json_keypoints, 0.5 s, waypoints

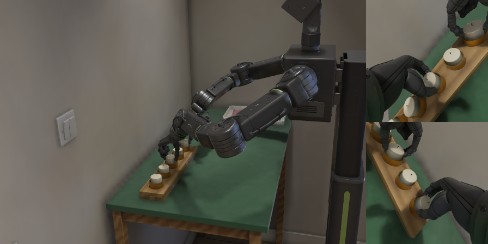R 544 29 69, 3 -4 -100, 90 44 1, 32, tips 12 14 104, 20 58 105, 5 60 106, -9 36 47, -18 35 42. L 544 185 69, -1 -1 -100, -97 23 1, 33, tips 12 -15 104, 20 -60 105, 5 -60 105, -9 -36 47, -18 -35 43. Base. Camera -6 1525 749, 32 -88 -35, -94 -33 -5
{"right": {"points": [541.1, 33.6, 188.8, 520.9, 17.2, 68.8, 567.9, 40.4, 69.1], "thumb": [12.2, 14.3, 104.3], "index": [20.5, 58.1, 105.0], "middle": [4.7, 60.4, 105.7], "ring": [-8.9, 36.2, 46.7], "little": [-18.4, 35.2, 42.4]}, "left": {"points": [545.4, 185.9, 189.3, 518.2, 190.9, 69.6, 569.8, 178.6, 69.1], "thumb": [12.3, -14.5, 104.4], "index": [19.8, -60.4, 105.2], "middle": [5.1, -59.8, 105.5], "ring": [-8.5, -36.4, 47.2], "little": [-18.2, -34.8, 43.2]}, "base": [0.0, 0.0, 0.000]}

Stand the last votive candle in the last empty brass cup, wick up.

{"right": {"points": [540.8, 33.6, 182.6, 527.3, 20.4, 62.6, 561.0, 37.1, 62.9], "thumb": [13.2, 30.0, 101.4], "index": [19.0, 52.7, 103.5], "middle": [5.4, 51.4, 102.4], "ring": [-9.1, 36.5, 46.6], "little": [-18.0, 35.2, 42.4]}, "left": {"points": [544.6, 185.6, 183.7, 524.8, 188.9, 63.9, 561.7, 180.1, 63.5], "thumb": [13.8, -30.5, 101.3], "index": [18.7, -51.8, 103.3], "middle": [5.7, -52.7, 103.1], "ring": [-8.6, -36.6, 47.0], "little": [-17.7, -34.0, 43.9]}, "base": [0.0, 0.1, 0.000]}
